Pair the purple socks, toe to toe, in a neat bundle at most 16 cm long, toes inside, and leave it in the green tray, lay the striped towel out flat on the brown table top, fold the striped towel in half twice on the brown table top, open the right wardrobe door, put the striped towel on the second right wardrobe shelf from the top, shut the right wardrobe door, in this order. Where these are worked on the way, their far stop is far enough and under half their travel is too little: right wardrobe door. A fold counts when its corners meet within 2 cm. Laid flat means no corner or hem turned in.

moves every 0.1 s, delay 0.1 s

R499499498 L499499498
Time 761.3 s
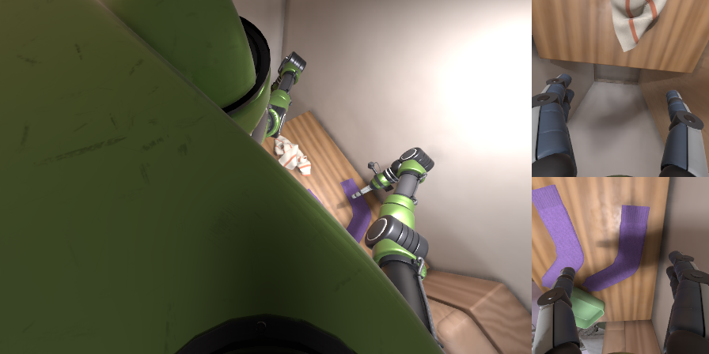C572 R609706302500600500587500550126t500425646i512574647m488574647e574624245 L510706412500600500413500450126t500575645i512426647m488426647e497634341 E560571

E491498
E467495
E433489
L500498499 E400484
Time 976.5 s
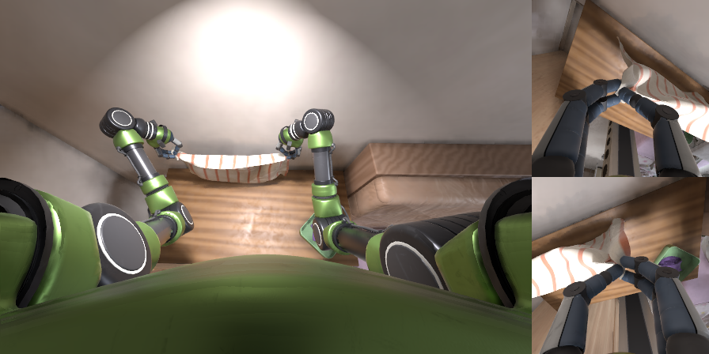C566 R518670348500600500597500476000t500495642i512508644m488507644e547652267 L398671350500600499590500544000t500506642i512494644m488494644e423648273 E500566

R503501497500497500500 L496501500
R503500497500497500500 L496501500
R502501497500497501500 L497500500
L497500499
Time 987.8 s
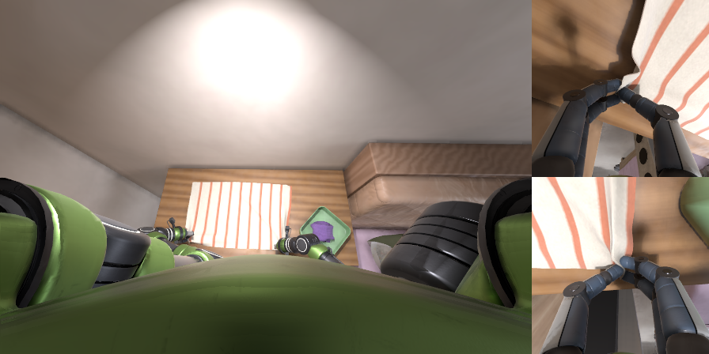C566 R518749262500600500600500500000t500495642i512508644m488507644e581642209 L394748273500600500593500537000t500506642i512494644m488494644e451654241 E500566

R501507498 L500505493496500499500
R502507498 L500506493496500499500
R502508498 L499507493496500499500
R501508498 L499508494497500498500
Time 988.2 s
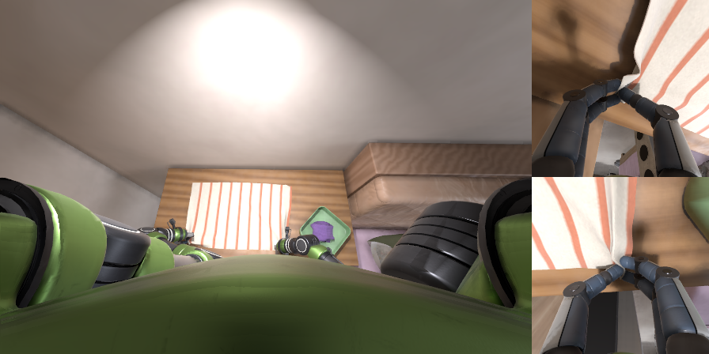C566 R518751262500600500600500500000t500495642i512508644m488507644e581643210 L394750271501600496593500537000t500506642i512494644m488494644e450654241 E500566

R501508498 L499509495497500499500
R501507499 L499510496498500499500
R501505499 L499509497498500499500
R501504499 L499507498
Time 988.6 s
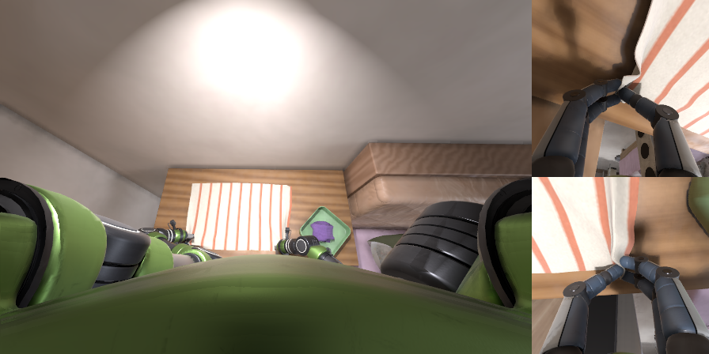C566 R518754261500600500600500500000t500495642i512508644m488507644e580643211 L394752270502600493593500537000t500506642i512494644m488494644e447655242 E500566

L500505498
L500502499
hold
hold
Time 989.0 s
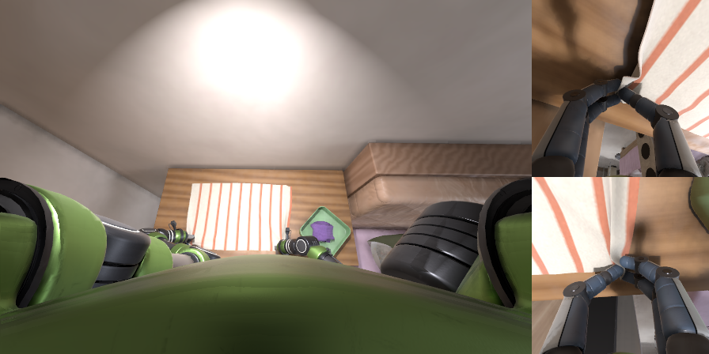C566 R518755261500600500600500500000t500495642i512508644m488507644e580644211 L394754269503600492593500537000t500506642i512494644m488494644e446655243 E500566

L500500500
R500501500 L500501500
L500502500
R500502500 L500502500
L500503499
hold
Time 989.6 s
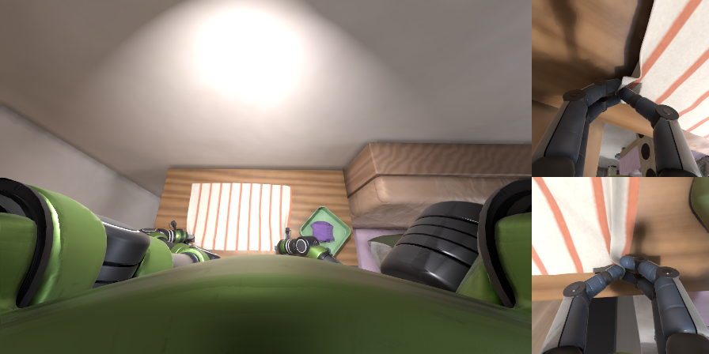C566 R518755261500600500600500500000t500495642i512508644m488507644e580644211 L394755269503600492593500537000t500506642i512494644m488494644e445655243 E500566

R500501500 L500503499
L500503500
R500502500 Lt500485492
R501502500t500509496i500491497m500491497 L500500499t500490495i500508497m500507497
